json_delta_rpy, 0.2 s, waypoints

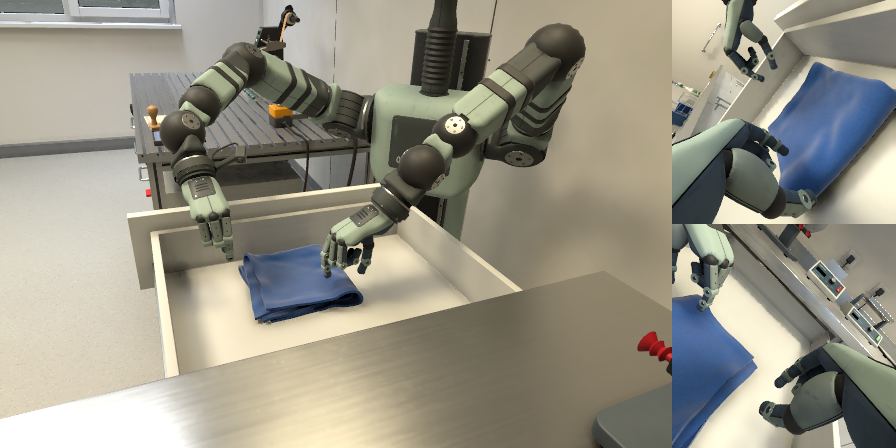R 640 -182 852, 2 22 -98, 70 69 17, 10, tips 13 23 104, 13 56 105, 5 36 62, -8 34 56. L 560 -14 816, 6 -6 -100, -70 71 -9, 30, tips 13 -10 104, 13 -69 105, 5 -37 63, -8 -34 55. Camera 1155 200 1221, -83 -32 -45, -38 92 4

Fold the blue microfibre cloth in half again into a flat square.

{"right": {"position": {"x": -0.2, "y": 0.1, "z": -0.4}, "thumb": {"thumb_x": 0.0, "thumb_y": -0.1, "thumb_z": 0.0}, "index": {"index_x": -0.6, "index_y": -0.5, "index_z": -0.6}, "middle": {"middle_x": -0.1, "middle_y": 0.4, "middle_z": -0.9}, "ring": {"ring_x": 0.0, "ring_y": -0.1, "ring_z": 0.2}}, "left": {"position": {"x": 0.0, "y": -0.1, "z": -16.0}, "rotation": {"roll": 0.1, "pitch": 0.2, "yaw": 0.1}, "grip": 0.37, "thumb": {"thumb_x": 0.0, "thumb_y": 0.3, "thumb_z": 0.0}, "index": {"index_x": -0.5, "index_y": 0.3, "index_z": 0.0}, "middle": {"middle_x": 0.0, "middle_y": 0.9, "middle_z": 0.1}, "ring": {"ring_x": 0.0, "ring_y": 0.0, "ring_z": 0.1}}}
